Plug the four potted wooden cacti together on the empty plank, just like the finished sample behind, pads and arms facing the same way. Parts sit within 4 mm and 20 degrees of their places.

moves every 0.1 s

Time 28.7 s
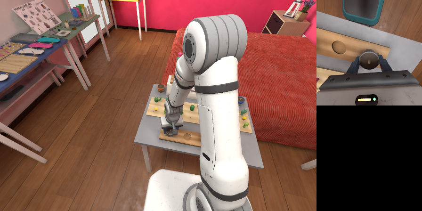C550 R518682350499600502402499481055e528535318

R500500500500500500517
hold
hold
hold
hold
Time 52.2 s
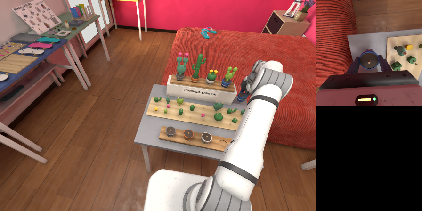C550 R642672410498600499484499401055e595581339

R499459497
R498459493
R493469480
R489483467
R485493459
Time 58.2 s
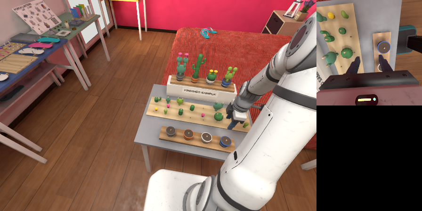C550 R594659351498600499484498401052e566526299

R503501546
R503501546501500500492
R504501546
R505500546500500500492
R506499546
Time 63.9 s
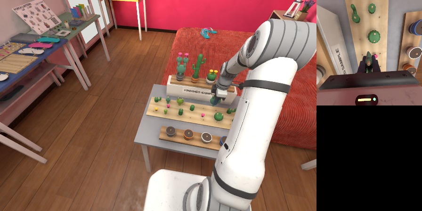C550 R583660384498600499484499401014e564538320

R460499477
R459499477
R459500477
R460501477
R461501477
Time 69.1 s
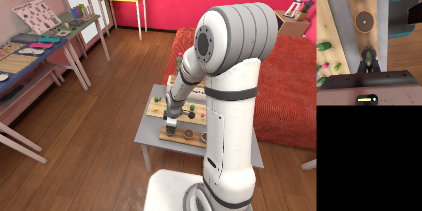C550 R519670348497600498482497402014e531529308

R499504499
hold
hold
R500504499
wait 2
R500502499
R501500499
R501499499
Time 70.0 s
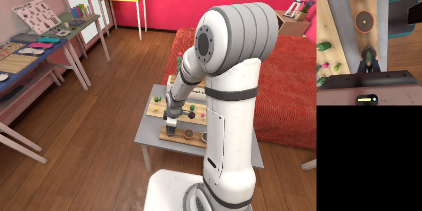C550 R519670348497600497482497402014e531529308

R500497499
R500497500
R500498500
hold
R500499500
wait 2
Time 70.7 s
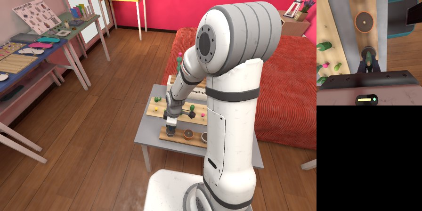C550 R519669348497600497482497402014e531528307

R500497500
R500495500
R500495500
R500496500
hold
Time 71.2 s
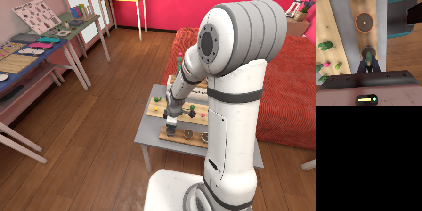C550 R519667348497600497482497402014e532527305

hold
R500501500
R500503500
R500505500
R500505500
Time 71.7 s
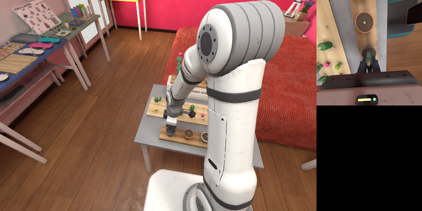C550 R519668348497600497482497402014e531528306

R500505500
R500504500
R500504499
R500504499
R500505499
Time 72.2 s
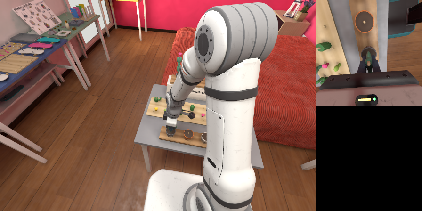C550 R519670348497600497482497402014e531529308

R500506500
R501508500
R501509500
hold
hold
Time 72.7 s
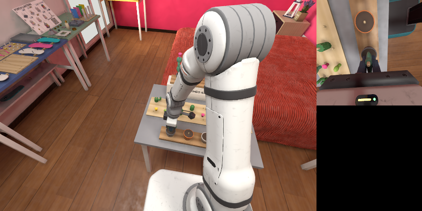C550 R519671348497600498482497402014e531529309

hold
R500504500
R501502500
R501499500
R500497501
R499496500
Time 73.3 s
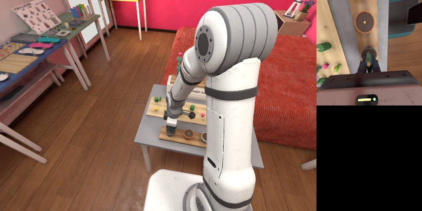C550 R519671348497600497482497402014e531529308

R499496500
hold
hold
hold
R500501499
R500502499
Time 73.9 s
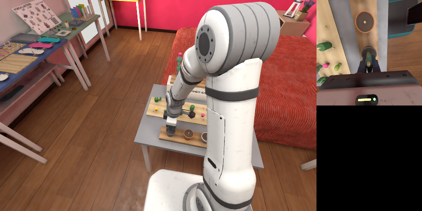C550 R519670348497600497482497402014e531528307

R500503499
R499503499
R500503500
R500503500
hold
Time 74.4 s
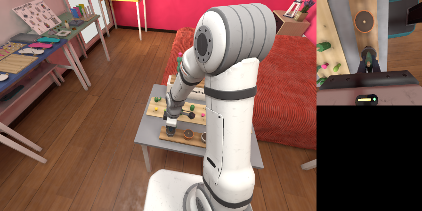C550 R519671348497600497482497402014e531529309

hold
R500502500499500500518
hold
hold
hold
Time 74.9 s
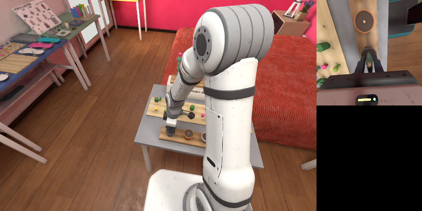C550 R519671348497600496482496402029e531529309

hold
hold
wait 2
R501496500
R501492500
R500486500
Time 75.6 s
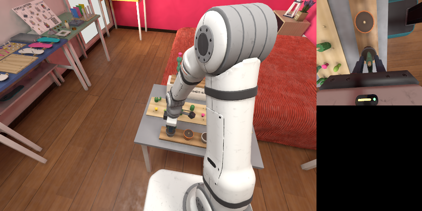C550 R519670348497600496482496402032e531529308

R500479500
R499471500
R499467501
R502467510
R507472521
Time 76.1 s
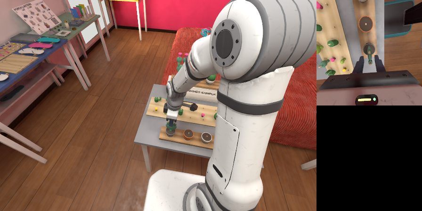C550 R519655350497600497482496402032e535523296

R513487534500500500500
R516502543501499499500
R517509546
R516509545
R514510544501500500500
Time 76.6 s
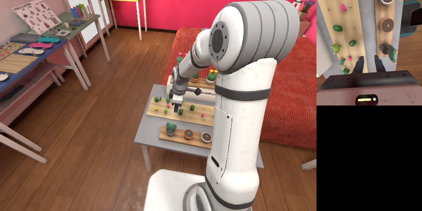C550 R527654371497600497483497402032e537528308

R513511545
R513511546501499500500
R514511546
R515512545
R514515542502500499500
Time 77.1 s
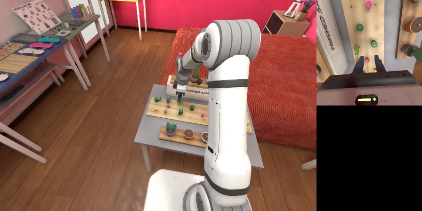C550 R534660395497600498484497401032e540541326

R510524532
R506533520
R503537509
R501535502
R500529499
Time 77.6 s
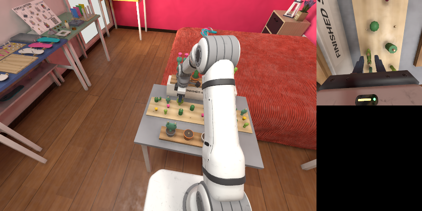C550 R537676405498600499484498401032e541554338

R500523499
R500515500
R501508500
R501503500
R500502500
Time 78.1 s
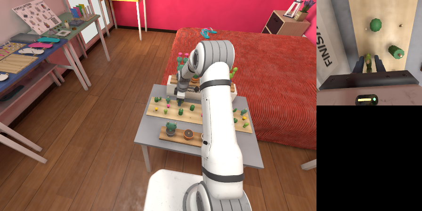C550 R538684405498600499483499401032e541558341

R500501500
R500501500
hold
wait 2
R501500500500500500492
R502500501
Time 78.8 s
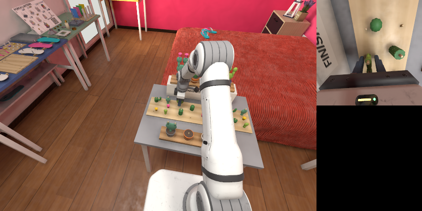C550 R538685405498600499483499401032e541558342

hold
hold
R500500500500500500492
hold
R500500500500500500493
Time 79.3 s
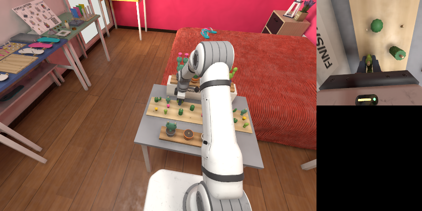C550 R538685406498600499484499401016e541559342

hold
hold
hold
R500499500500500500494
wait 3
R500498499
R500496499
R500494499
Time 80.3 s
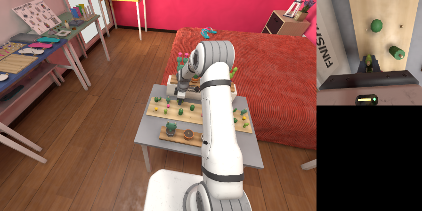C550 R538684405498600499483499401014e541558341

R500492500
R500487500
R500482500
R500475500
R502470497
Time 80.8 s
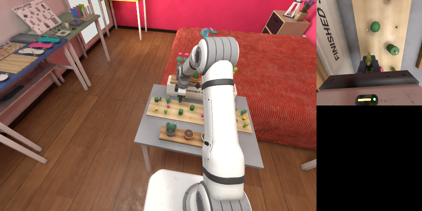C550 R538676405498600499483499401014e541553338

R510469489
R518474478
R525485470
R528495466
R528499463
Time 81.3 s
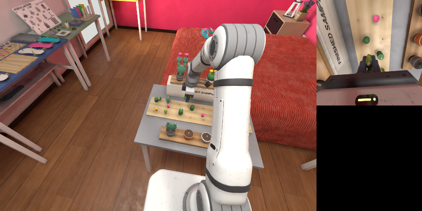C550 R548665394498600500484499401014e546542327

R528499462
R528499461
R528500461
R527499462
R526499463
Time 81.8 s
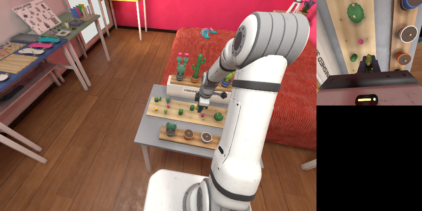C550 R563665373498600499484499401014e554533316

R527499463
R528500463
R528502463
R527502462
R526500463
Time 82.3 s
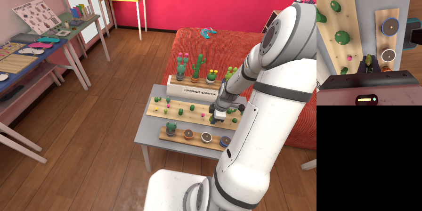C550 R578666353498600499484499401014e561528306

R526498463
R524498464
R522501467
R519506474
R515510481
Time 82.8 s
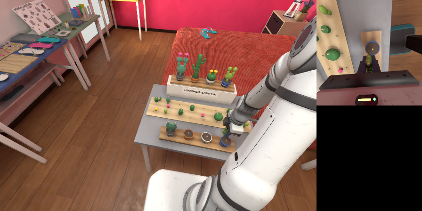C550 R590666336498600500484499401014e567525298

R508510490
R503507497
R501504500
hold
hold
